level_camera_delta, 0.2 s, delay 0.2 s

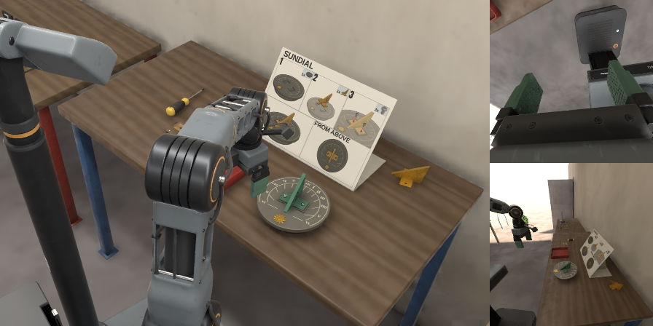R 22 811 851, 0 100 0, 60 0 -80, 94. Base. Camera 1982, 2 67 74, 100 -3 0

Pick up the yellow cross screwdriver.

R499500500 B490499622
